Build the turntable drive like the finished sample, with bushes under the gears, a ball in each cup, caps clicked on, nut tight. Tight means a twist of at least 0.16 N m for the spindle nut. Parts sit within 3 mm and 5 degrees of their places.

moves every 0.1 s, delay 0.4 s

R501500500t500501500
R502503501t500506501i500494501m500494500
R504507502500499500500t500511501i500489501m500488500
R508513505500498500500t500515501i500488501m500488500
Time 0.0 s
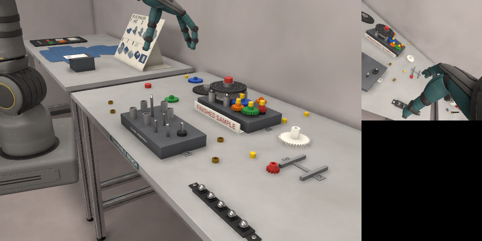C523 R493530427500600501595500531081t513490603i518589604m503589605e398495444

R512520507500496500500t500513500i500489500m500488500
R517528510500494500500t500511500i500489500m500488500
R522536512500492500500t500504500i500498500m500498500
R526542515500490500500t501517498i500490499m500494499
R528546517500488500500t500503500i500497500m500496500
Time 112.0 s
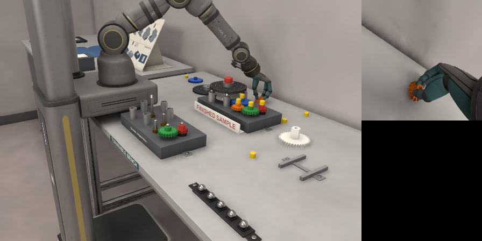C523 R579606565500600501598500522011t513527604i518548605m504552606e495507546

R499438499
R493436493
R485438486500501500500
R473450472t501511497
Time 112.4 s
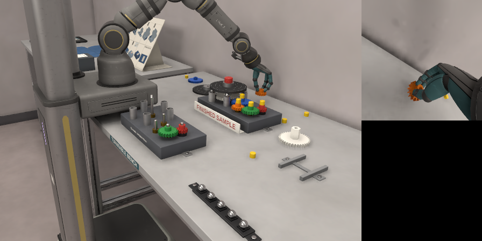C523 R579594566500600501598500522010t513527604i518548605m503552605e490501547

R464464461t501512496m501493497
R456479453500501501500t501513496i499495498
R453489450
R452497449500502501500m500493497
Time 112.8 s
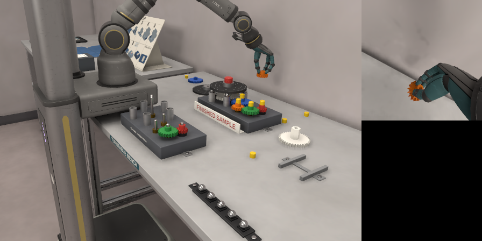C523 R577575563500600501598499522010t513527604i518548605m503552605e481491546

R453501449
R454501449
R455500449499502500500
R455501450
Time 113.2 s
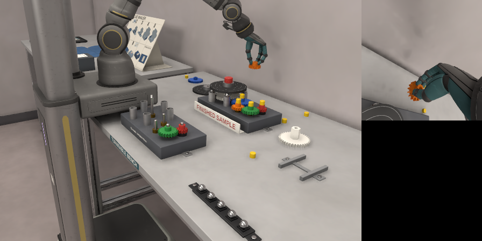C523 R564567549500600501598499521010t514527604i518548604m504552605e468483538

R455504450500502501500
R452505451
R450506452500502501500
R448505453
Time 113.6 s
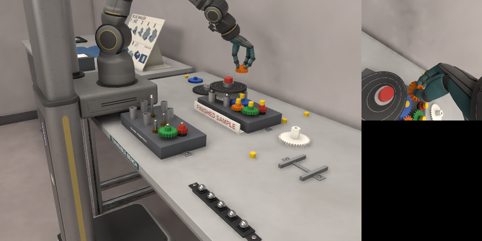C523 R549567533501600501598499519010t514527604i518548604m503552605e456479535

R447506454
R447507455500501501500
R447508457500502501500
R448508458t499512496m501492497
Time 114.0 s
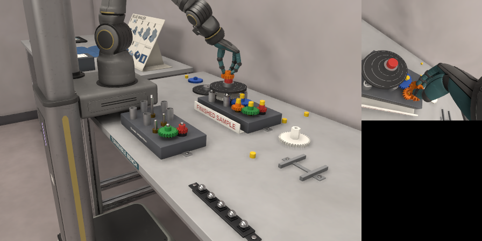C523 R534569517501600501599499517010t514527604i518548604m503552605e448478535

R448507458
R448507458
R447509457500501501500
R447514458
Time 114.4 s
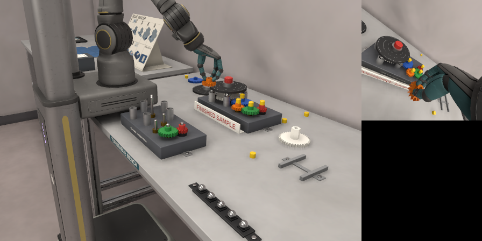C523 R517571503501600501599499516010t514527604i518548604m503552605e443477536

R449520460
R455524465
R461526471
R469524477i500496499m500491496
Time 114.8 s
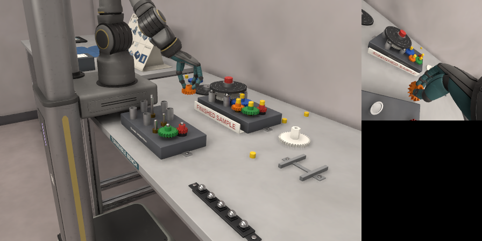C523 R501573489501600501599499515010t513527604i518547604m504552605e443478533

R476521483
R484516488
R490511494
hold
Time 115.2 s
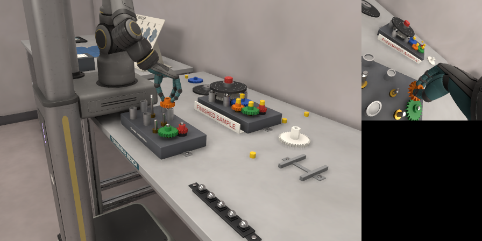C523 R486580478500600502599499514010t513527604i518547604m503552605e449479525

hold
R500500500
R501500500
hold
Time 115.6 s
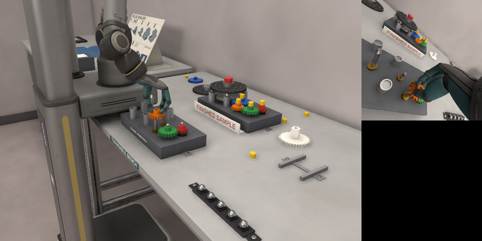C523 R481586474500600501599500514010t513527604i518547605m503552605e452481520

hold
hold
hold
R502499501
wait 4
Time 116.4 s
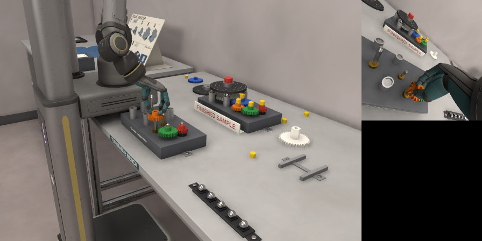C523 R480586474500600501599500514010t513527604i518547605m503552605e452481520

R500500501499500499500
R500501501498499499500
R499502502497498499500
R500503503497497499500
R500503503
R500503502
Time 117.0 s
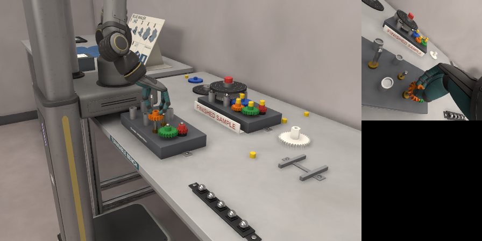C523 R481586474500600501599500514010t513527604i518547605m503552605e451481520

R501503501
R501504501
R501504501
R501504500
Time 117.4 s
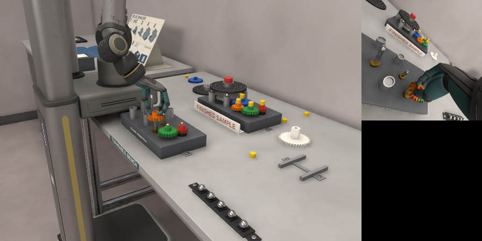C523 R480587475502600498599499517009t513527604i518547605m503552605e451481520

R501504500
R501504500
R501505501
R500505500
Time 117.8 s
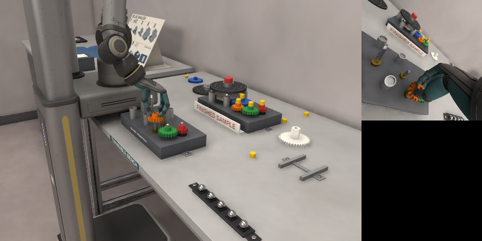C523 R480588475502600498599499517009t513527604i518547605m503552605e452481519

R500506500
R501506500
R502507501
R502506501i499497499m501491495
